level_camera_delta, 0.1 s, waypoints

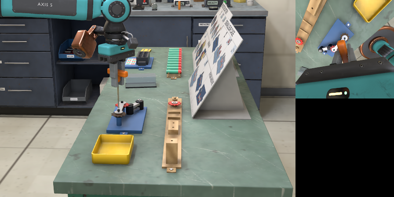R -96 403 1319, 0 100 0, -64 0 -77, 16. Camera 556, 0 33 94, 100 1 0

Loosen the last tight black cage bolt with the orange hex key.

R500495504500546500484
